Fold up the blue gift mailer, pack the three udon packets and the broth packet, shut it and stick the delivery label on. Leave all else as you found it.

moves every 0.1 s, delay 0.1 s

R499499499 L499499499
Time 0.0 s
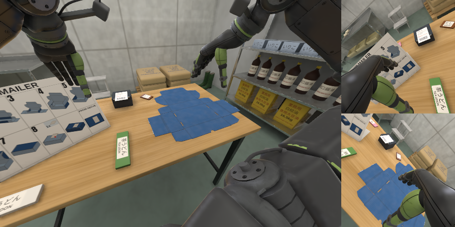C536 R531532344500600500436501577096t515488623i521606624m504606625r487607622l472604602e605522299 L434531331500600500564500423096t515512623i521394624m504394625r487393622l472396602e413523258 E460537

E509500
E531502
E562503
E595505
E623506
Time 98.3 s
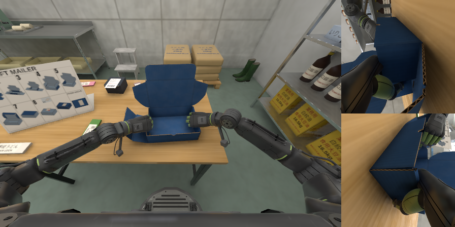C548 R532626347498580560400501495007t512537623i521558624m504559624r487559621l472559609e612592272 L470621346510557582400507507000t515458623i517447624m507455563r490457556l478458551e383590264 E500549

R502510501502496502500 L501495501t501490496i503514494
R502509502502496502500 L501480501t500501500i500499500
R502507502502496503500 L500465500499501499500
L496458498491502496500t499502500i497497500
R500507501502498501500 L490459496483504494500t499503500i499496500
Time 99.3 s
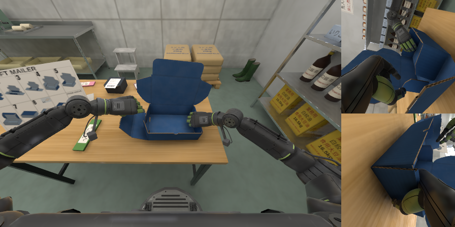C548 R532626347492579561401497490006t514537624i521558624m504558624r487559621l472559609e613591271 L461595341528578555405530505012t515473624i515433625m507457567r490460560l478460554e375573264 E500549

L458486492477499480500t500508500i500492500m500500502r500500502l500500502
L463489494481499483500t500505500m500500502r500500502
L477494497488500489500m500499504r500500502l501500502
Lr500500502
L500501501498500500500r500500502l501500501
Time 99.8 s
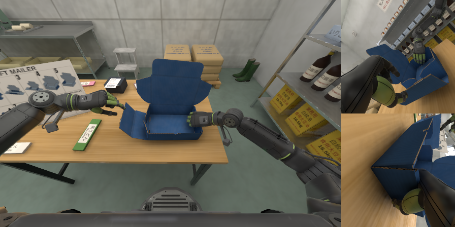C548 R532626347492579561400498490006t514537624i521558624m504558624r487559621l472559609e614591271 L443587336554580527420558489025t515481624i515425626m507457572r490460564l478460558e371569255 E500549

Ll500501501
hold
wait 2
L501501501
hold
L501501501
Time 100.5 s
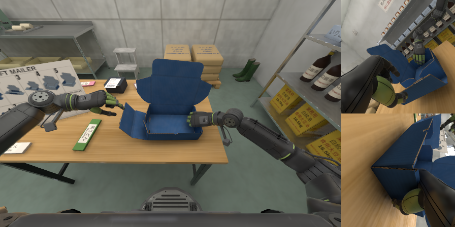C548 R532626347492579561400498490006t514537624i521558624m504558624r487559621l472559609e614591271 L443588335554580526420558488026t515481624i515425626m507456574r490460566l478461560e371569255 E500549

hold
Rt500509497
hold
Lt500501500i500499500
Lt500506501i500493501m499500508r500501503
Lt500516501i502482501m498492529r500502518l501502510
Lt500525500i505476500m497464547r498481546l500495533
Lt500524498i504481498m497441540r497444551l496466547
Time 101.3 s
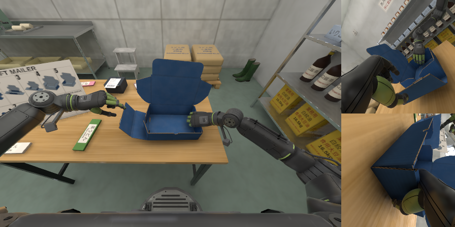C548 R532626347492579561400498490006t513537624i521558624m504558624r487559621l472559609e614591271 L443588336554580526420558488036t515488625i516417627m506456585r490462572l479462562e371570255 E500549

Lt500516497i504487497m499447520r498439535l490438532
Lm501473502r500453509l493442509
Lm501490499r500480498l497467494
Lr500491498l501489495
Ll501496498
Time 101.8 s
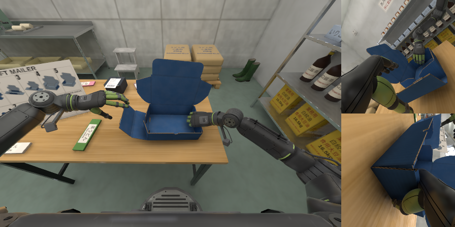C548 R532626347492579561400497490006t513537624i521558624m504558624r487559621l472559609e614591271 L443588336554580526420558488096t515512623i521398626m504396625r488397622l471400604e371570255 E500549

hold
hold
hold
hold
hold
hold
hold
hold
hold
hold
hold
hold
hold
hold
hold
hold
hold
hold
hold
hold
Rt499509497
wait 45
Rt498509497
hold
hold
hold
hold
hold
hold
hold
hold
R500507501501500496500
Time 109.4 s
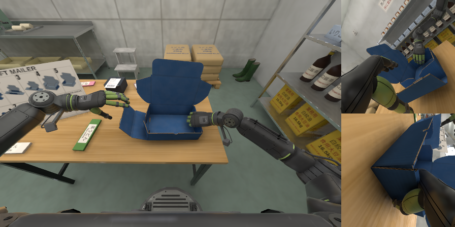C548 R532626347492579560400497491006t513537624i521558624m504558624r487559621l472559609e614591271 L443588336554580526420558488096t515512623i521396625m504394625r487393622l472396602e371570255 E500549

R499507501501500492500
R499507501502500491500
R500506501502500492500
R501506501501500495500
hold
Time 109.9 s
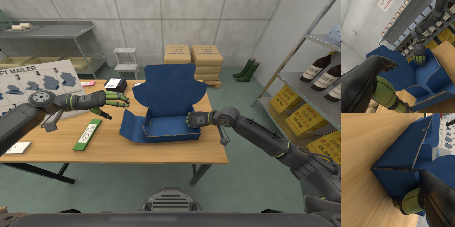C548 R532626347503579561401510492006t512537623i521558624m504558624r487559621l472559609e611592274 L443588335554580526420558488096t515512623i521396625m504394625r487393622l472396602e371570255 E500549

hold
hold
hold
hold
hold
hold
hold
hold
hold
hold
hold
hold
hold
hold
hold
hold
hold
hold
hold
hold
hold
Rt500508497i501498499
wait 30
L483512502495498496500t500491502i500504501m500506501r500505500l500503502
L466525503491497492500t500483502i500512501m500513501r500512500l501509505
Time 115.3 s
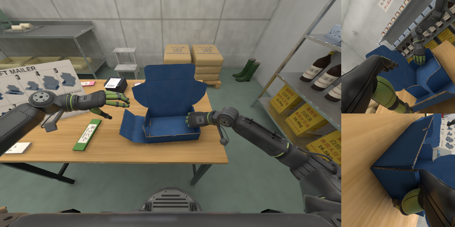C548 R531626347503579562401510492006t513537623i521558624m504559624r487559621l472559609e611592274 L442588335555580525420559487096t515512623i521396625m504394625r487393622l472396602e371570255 E500549

L464535503493497491500t500484501m500512500r500512500e504518492
L472540502496497492500t500488500i500507499m500511500r500512500l501509504e510532494
L483546502498497494500t500490500i500507499m500511500r500512500l500508503e517543494
Rt499507498i500498500m500498499 L494548502501497494500i500510500m500511500r500511500l500509502
L511539502502498494500t500493500i500501500m500501500r500504500l500505501
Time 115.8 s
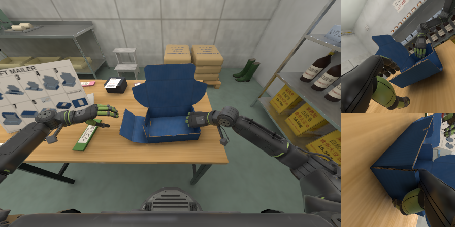C548 R532626347503579562401511492006t513537623i521558624m504559624r487559621l472559609e611592274 L428609336565573522431569477063t515491625i521412626m504413626r487413622l473410609e375582251 E500549

L526525503502499494500t501480497i500507500m500502499r500502500l500503500
L533504504501501496500t500498500i500501500m500502500r500502500l500502500
L533487504501502498500t501493499i500508499m500507499r500502500
L529481505501503498500t500511501i500500499m500502500
L529482504501505497500t500509500i500498500m500499500r500499500l500499500e505502513
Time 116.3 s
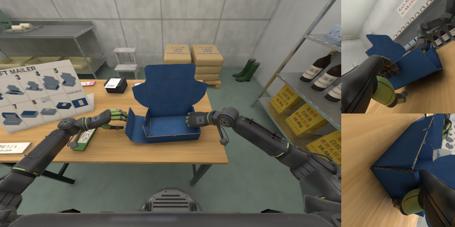C548 R531626347503579562401510492006t513537623i521558624m504558624r487559621l472559609e611592274 L441615338571566523437575480044t515480624i521421625m504420625r488417622l473416609e382595252 E500549

L531483505501506497500i500494500
L534484506501506498500t500505500i500493500m500497500r500498500l500498500
L536489506500507499500t500503500r500498500
L537493505500507500500t500503500m500497500r500498500l500498500
L536498505500507503500i500500501
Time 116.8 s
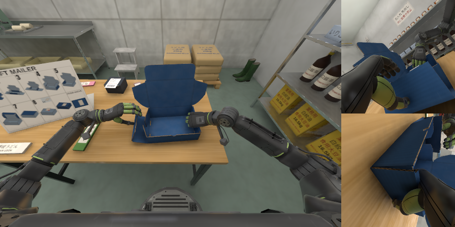C548 R532626347504579562401511492006t513537623i521558624m504558624r487559621l472559609e611592274 L458607341576564515438577488065t514495624i521414625m504416625r487415622l473413609e387597261 E500549

L533503505499507508500m500498500r500498500l500498500e510497524
Rt500509497m500501501 L527507504498506513500l500499500e504489524
L519507504498504518500i500499500l500499500
L514508502498502520500t500501500m500499500r500499500
L512509501499500520500t500499500i500502499m500502500r500502500l500503500
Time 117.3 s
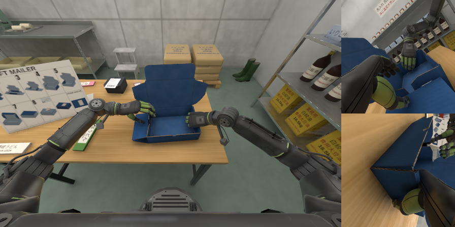C548 R532626347503579562401511492006t513537623i521558624m504558624r487559621l472559609e611592274 L471610342560580506421560493063t515491624i521414626m504414625r487413622l472411609e391593274 E500549

L510509500501500520500t500494500i500501499m500501500l500503500
L506508500504499518500t500488500i500504500m500503500
L503505500503499511500t500500501i500501500m500501500
Lt500505500
Lt500509500
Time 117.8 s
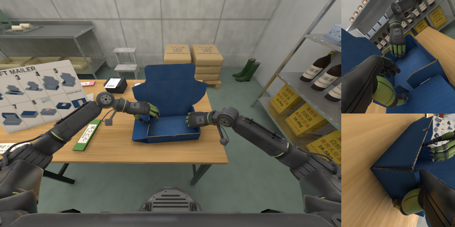C548 R531626347503579562401511492006t513537623i521558624m504558624r487559621l472559609e611592274 L474614343534594508407535493054t515485625i521417625m504416625r487415622l472414609e391586281 E500549

Lt500507500
hold
Lt500504500
hold
Lt500502500
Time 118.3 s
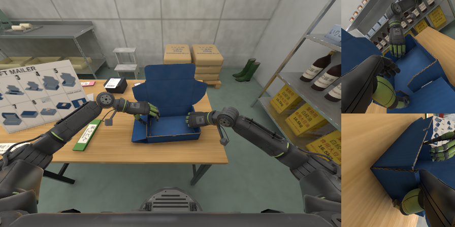C548 R531626347503579562401511492006t513537623i521558624m504558624r487559621l472559609e611592274 L474614343535593508407535493061t515492624i521416625m504416625r487415622l472413609e391586281 E500549

L499496500
L498483500t500501500
L495468500
L490457499t500499500
L482454497500500499500t500499500i500501500r500501500l500501500
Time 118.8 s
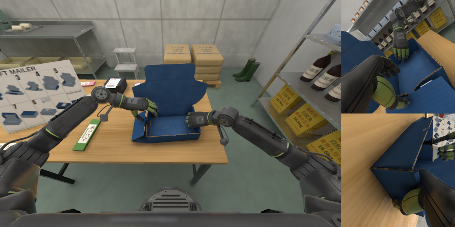C548 R531626347503579562401511492006t513537623i521558624m504558624r487559621l472559609e611592274 L472605342535593508407535493062t515493624i521416625m504416625r487415622l472413609e390584282 E500549

L469461495500498496500t500494500i500504500m500501500
L458471492500495492500t501486499i500508500m500504500r500503500l500502500e474485471
L451482489499493487500t500497500i500501500m500502500e470488457
L449490488499491485500t500494500i500504500m500503500r500503500l500502500
L454495490500492487500t499503500i500498500m500501500
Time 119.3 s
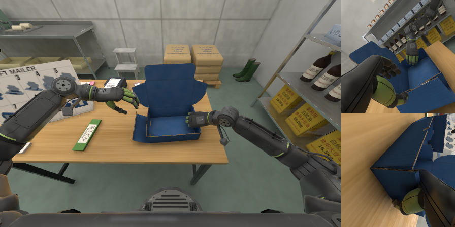C548 R532626347503579562401511492006t513537623i521557624m504558624r487559621l472559609e611592274 L452588338547587511414548486050t516484624i521421625m504419625r488418622l472416609e378575271 E500549

L464496492500494490500
L481498496499496494500
hold
hold
hold
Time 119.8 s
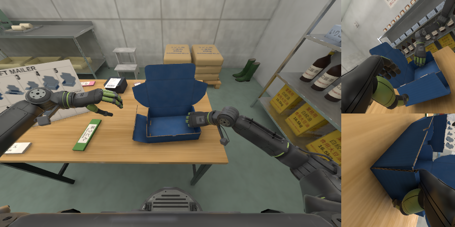C548 R532626347503578562401511492006t513537623i521557624m504558624r487559621l472559609e611592274 L440586336557581516422559478052t515486624i521420625m504420625r488419622l472417609e372572256 E500549

hold
hold
L501500499
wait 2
L501503501501500499500t500502500i500498500m500499500r500499500l500499500
L501520505502499495500t500503500i500497500m500497500r500497500l500498500
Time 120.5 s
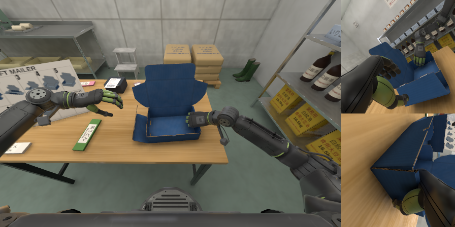C548 R532626347503578562401511492006t513537623i521557624m504558624r487559621l472559609e611592274 L440587335557581515422559479052t515486624i521420625m504420625r488419622l472417609e372571256 E500549

L501539510503498490500t500505500i500495500m500495500r500495500l501498500
L502548512504498486500l501498500
L504548511504498485500t500504500i500496500m500497500r500496500l500496500e526550500
L509544507504499486500i500498500m500498500r500498500e533553500
L515538504504500487500e533545501
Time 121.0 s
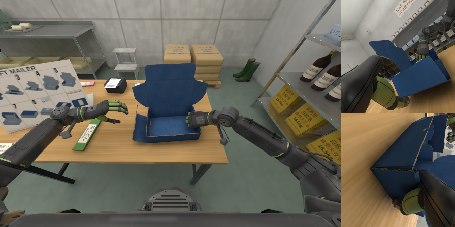C548 R532626347504578562401511492006t513537623i521557624m504558624r487559621l472559609e611592274 L441605340571567522435574481062t515491624i521415625m504415625r487414622l473413609e380589256 E500549

L523523503503501491500e525529504
L530508503501502496500
L533499503
L532495502500502501500
L524491502500503502500
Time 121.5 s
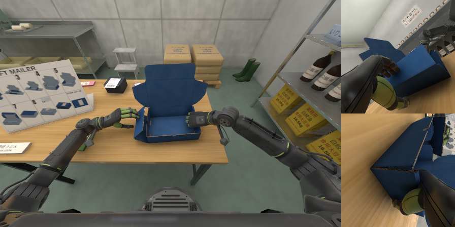C548 R532626347503578562401511492006t513537623i521557624m504558624r487559621l472559609e611592274 L454616342580556523446583485065t515493624i521413625m504414625r487413622l472411609e392604258 E500549

L516489501499505502500
L514489501499506504500
L516491501499506507500
L517493502498507510500
L518495502498507513500
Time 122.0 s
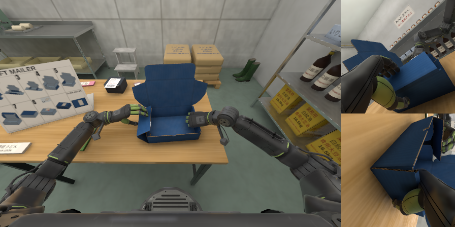C548 R532626347504578562401511492006t513537623i521557624m504558624r487559621l472559609e611592274 L464611342578561515440579489065t515493624i521413625m504413625r487413622l472411609e393602265 E500549

L519498501498506516500e496481522
L519500501498504519500
L515501501498502520500
L512502500499501519500t500498500i500501500r500504500l500504500
L508505500501500518500t501490500i500505500m500502500r500506500l500506500
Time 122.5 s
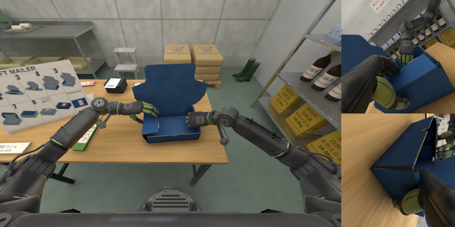C548 R532626347503578562401511492006t513537623i521557624m504558624r487559621l472559609e611592274 L473611343556583505417556493066t515494624i521413625m504413625r487413622l472411609e392593277 E500549

L506507500504499517500
L503504500503499511500i500505500m500503500r500504500l500503500
L501501499501500504500t500494500i500505500m500503500r500503500l500503500
Lm500503500r500503500
Lt500494500i500504500m500503500r500503500l500503500
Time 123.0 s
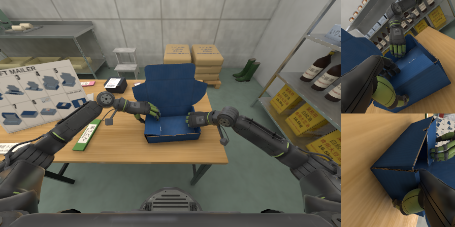C548 R532626347503578562401511492006t513537623i521557624m504558624r487559621l472559609e611592274 L474614343534594508407535493055t515487624i521417625m504416625r488420622l472418609e392587281 E500549

L501500500t500495500r500503500
L501501500501500501500i500504500m500502500l500502500
L502503499504500506500
L503506499508499512500t500495500i500504500
L503509498512498514500
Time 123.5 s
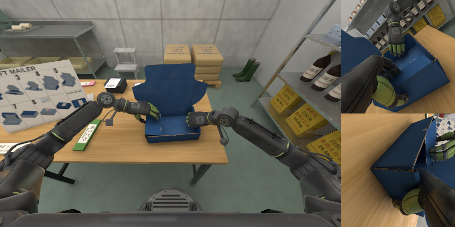C548 R532626347504578562401511492006t513537623i521557624m504558624r487559621l472559609e611592274 L474615343531594510405532494050t515485624i521420625m504419625r488424622l472422609e391587281 E500549

L502510498515497514500t500494500i500505500m500503500r500503500l500502500
L500509497515497513500t500494499m500504500l500503500
L499508497515497513500i500504500m500504500r500504500l500504500
L498509497516496511500t500494499i500504499m500504499r500504500l500504500
L497508498518497508500t501495500m500503500l500503500
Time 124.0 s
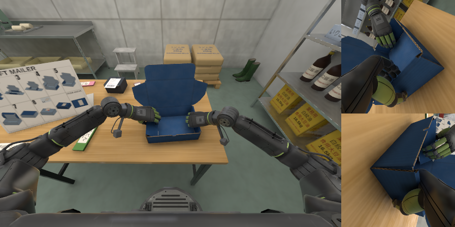C548 R532626347503578562401511492006t513537623i521557624m504558624r487559621l472559609e611592274 L473619342505593536400508494039t515478624i521425625m504423625r488427622l472425609e389585281 E500549

L493508499519500502500i500503500r500502500l500503500
L491508499517502498500i500503500m500502500r500502500
L493507500511500501500
L496505502504496506500t500498500i500506500
L498503503500496506500t500497499
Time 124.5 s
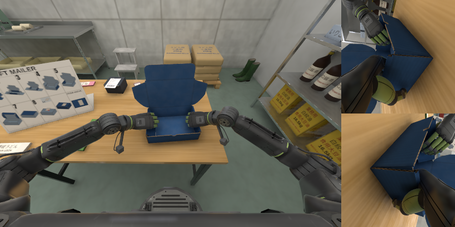C548 R531626347504578562401511492006t513537623i521558624m504558624r487559621l472559609e611592275 L471622342501579561400505495033t516473624i520425625m504427625r488431622l472429609e385587272 E500549

Lt500496499i500507499m500501500
Lt500496499i500507499m500501500
Lt500494499i500510499m500504500r500502500l500503500
Lt500493499i500511499
Lt501493498i500512498m500504499r500503500
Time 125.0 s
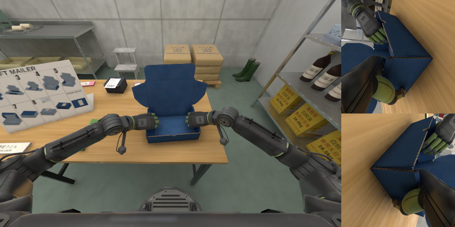C548 R531626347504578562401511492006t513537623i521558624m504559624r487559621l472559609e611592275 L471622342496579562400501492027t516469623i520426625m504428625r488432622l472429609e386588273 E500549

Lt501491497i500513498m500505499r500503500l501502500
Lt501490497i500513498m500505499l501502500
Lt501489497i500513498m500505499
Lt501488496i500513497m500505499r500502500l500502500
Lt502486496i500514497m500505499
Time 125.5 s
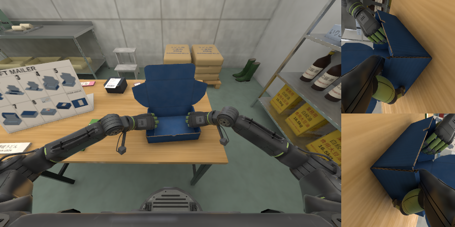C548 R531626347504578562401511492006t513537623i521558624m504559624r487559621l472559609e611592274 L471622342495579562400501492021t515466622i521429626m504432625r488435622l473433609e386588273 E500549

Lt502485495i500515496
Lm500506498r500504499l500501500
L498502502500499501500t503483494i499516496m500506498l500501500
Rt501509498l500499500 L498505502499498502500
L498508502499498503500t503481493i499516496m500506498r500504499l500501500
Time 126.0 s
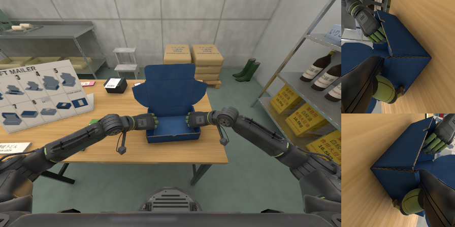C548 R531626347504578562401511492006t513537623i521558624m504559624r487559621l472559609e611592274 L471622342495578562400500491018t515465622i522431625m504433625r487437622l473435609e386588273 E500549

L498510502500499501500t504480492i499516496m500506498l500501500
L498512502499501499500
L499511503499501499500t506480492i499514496m500505499r501504499l500501500
Lt507479492i500513496m501505499r501504499l500502500
L500508502t505478491i500514495m501505498
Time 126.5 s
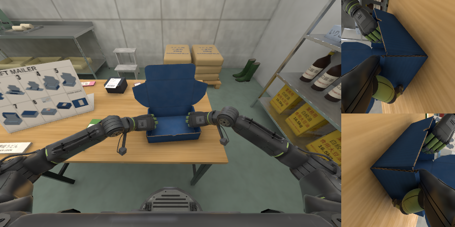C548 R532626348504578562401511492006t513537624i521558624m504559624r487559621l472558609e611592275 L471624343494578563400500491009t513462621i520438624m504438623r487439621l472436609e387589273 E500549

Lt505477490
L500508502498500500500i499513495m500505498r500504499
Lt506477489
Lt507476489i500513495
Li500513495r501504499
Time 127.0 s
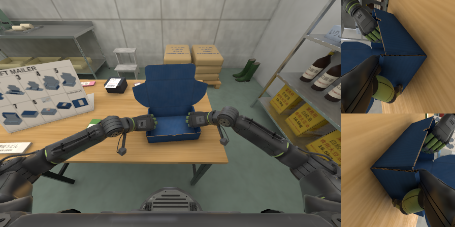C548 R532626348504578562401511492006t513537624i521558624m504559624r487559621l472558609e611592275 L470624342494578562400500491005t512460621i520441624m504440623r487440621l472438609e386589272 E500549

Lt507475488m500504499r501505498
L502507502t508474487i499513495
L502505502t504486494i500508497m500503499r500503499
L503499502t501497499i500501499m500500499r500501500
L503495502t500499500i500501500r500501500
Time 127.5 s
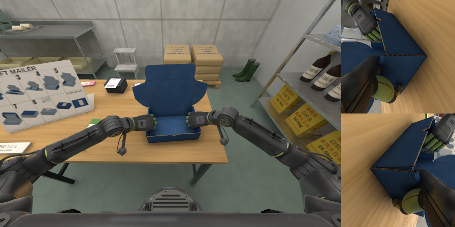C548 R532626347504578562401511492006t513537624i521558624m504559624r487559621l472558609e611592275 L470624342494578562400500491005t512460621i521441624m504440623r488440621l472438609e386589272 E500549

Li500501500m500501500
Lt503503502i500497501m500497502r500499500l500501500
L501500502t503497501i500499500m500498502r499500500
Lt503492498i500503499m500499500
Lt501490497m500502499
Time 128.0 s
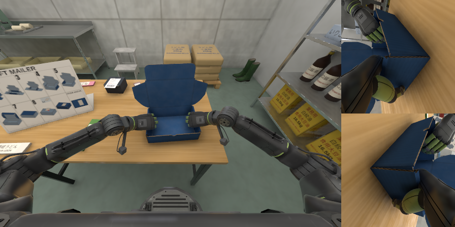C548 R532626347504578562401511492006t513537624i521558624m504559624r487559621l472558609e611592274 L471623342494579562400500491014t514465623i521437625m504437625r487439622l472439609e387589273 E500549

Li499505499r501501500
Lt500492498
Lm500501500
Lt500492498i500504499
L501502501
L501508501t500491497l500501500
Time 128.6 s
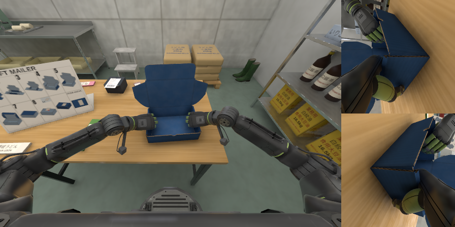C548 R532626347504578562401511492006t513537624i521558624m504559624r487559621l472558609e611592274 L471623342494579562400500491010t514464623i521438625m504438624r488439622l472439609e387589273 E500549

L501514501
L501517500m500501500
L500518500t504492498r500502499
hold
L499517500
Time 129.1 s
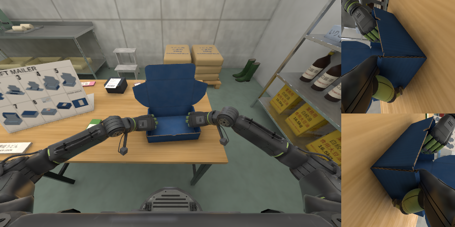C548 R532626348504578562401511493006t513537624i521558624m504559624r487559621l472558609e611592275 L471626343495579561400501490010t511465623i521441624m504439624r488441621l472440609e387590273 E500549

hold
hold
hold
hold
R501503500499497507500t501506498i500499500 L498507501502502499500
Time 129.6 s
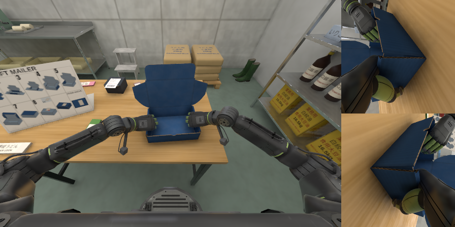C548 R532626348504578562401511493006t513537624i521558624m504559624r487559621l472558609e611592275 L471626343494580560400500490010t511465623i521441624m504439624r488441621l472440609e387590273 E500549

R502499501498495514500t500501500i500499500 L497500501502504497500t504493498
R504494502499494514500t500499500i500502500m500502500r500502500l500502500 L497496501503505495500t501498500
R504490502501494511500t500501499i500500499m500501500r500501500l500501500 L497492500503506493500t499501500i500499500m500499500r500499500l500499500
R504487501501494509500t499499499i500502499m500503500r500503500l500503500 L497489499503507492500t498504500i500497500m500497500r500497500l500497500
R502486500501494508500t500496500i500503500m500504500r500505500l500505500 L497487499502506492500t498505500i500496500m500494500r500495500l500494500
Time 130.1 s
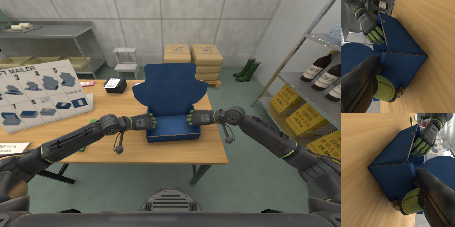C548 R532623347485579559401493485011t513535624i521560624m504560625r487560621l472559609e614590271 L470623342504579561400508497012t512466624i521439625m504439624r488440621l472440609e384587271 E500549

R501490500501496506500t501485500i500516501m500515500r500513500l500518500 L498490499t501514500i500487500m500488500r500491500l500487500
Ri500518500m500512500l500516500 L499496499501502498500t502512501i500486500m500489501r501490500
Rt502490500i499516500r500508500 Li500487500m500494501r500490500l500490500
Ri499509499l500503500 L499499499t502503501i500493500m500498501
Ri500502500
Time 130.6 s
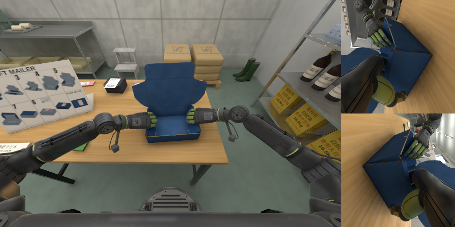C548 R532620347477578559403486481043t514520624i521581625m504575625r487574621l473577609e615589270 L470621342512578562401513502041t513480625i521421625m504426625r488427621l472425609e381583270 E500549

Ri500493500m501499500 Lt501501500i500502501
Ri500491501 Li500506500
Rm501498500 Li500506500m500501499
R501499499i500494500 L499499499i500506500
Li500505500
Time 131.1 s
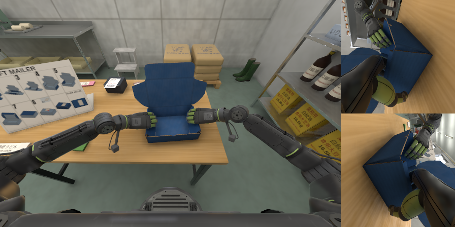C548 R532620347477578559403486480041t515519624i521577626m505574625r487574621l473577609e615589270 L470621342512578562401513502041t515481625i521423625m504426625r488425621l472423609e381583269 E500549

Ri501495500m499500500 Li500505500
Ri500495500 Li500506500
Ri500494500 Li500506499
hold
R500500501503503496500t500504500i500498499m500495500r500496500l500496500e502496501 L500499501503497504500t500495500i500503500m500504501r500504500l500505500
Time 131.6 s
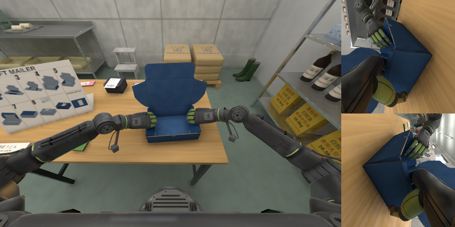C548 R532620347477578559403486481040t515519624i521575626m504574625r487574621l473577609e615589270 L470620342512578562401513502040t515481625i521425626m504426625r488425621l472423609e381583269 E500549

R497502504510508491500 L501500505509493510500i500502500e512521499
R496501506514511489500t500510500m500493500r500490500l500489500e497502502 L501500508512490512500t500493500i500501500m500510500r500511500l500510500
R497500503509507493500t500501500i500497500m500501500r500496500l500495500e497503501 L500501506508493508500t500495500m500501500r500504500l501505500
R499500501t500503499i500496500m501500500l500498500 L500500502503497503500t500495500r500504500l501505500
Rt501505498i500493499m501499499 L499500500t500499499i500502499m500503499r500502500l500501500
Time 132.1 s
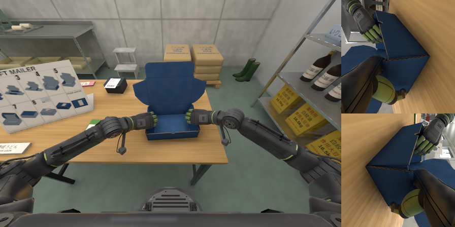C548 R531620350494570571400500491032t515526624i521575625m504571626r487566621l473568609e615589271 L470621345495570572400500492031t515473625i521426626m504430626r488433621l472433609e386591270 E500549

Rt501507498 Lt501496499i500505499m500505499
Rt501507499i500492499m500496499r500498500l500498500 Lt501492498i500507499m500506499
Lt501491497i499507499
Rt500503499i500493499r500498500l500497500 Lt501493498i499506499m500505498r500501500l500501500
Rt500503500i500492499m500497500r500498500l500497500 Lt500496499i500506499m500505499r500501500
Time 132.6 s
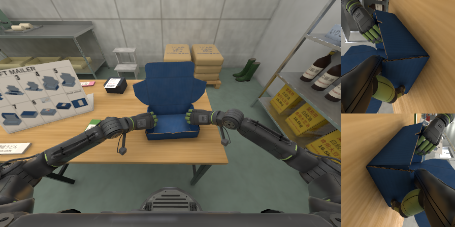C548 R531621350494570571400500491020t516534622i521571625m504568625r487565621l473568609e614589270 L470621345494570572400500492019t516465622i521429625m504432626r488435621l472433609e386591269 E500549

Rm500497500r500498500
Lr500501500
Rt500504499i499492499m500496499r500498500l500498500 Lt500496499i500506499m501505498r500502500l500501500
Rr500497500l500498500
Ri499492498m500496499l500498500 Lm500506498
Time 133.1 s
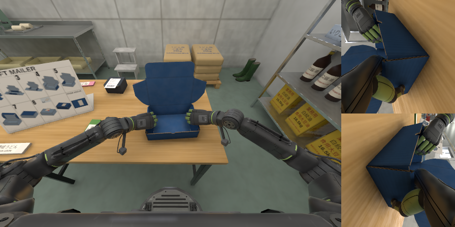C548 R531621350494570571400500491018t516535623i521569626m504566625r487563621l473564609e614590270 L470621345494570572400500492018t516464622i521430625m504433626r488437622l472435609e386591269 E500549

Rt500504499i500492498 Ll501501500
Lm500505499
hold
L499499500t501496499
R502501500 L499501500i499505499
R502503500 L499503499
R501504500500501500500 L499504499t501496499r500502499
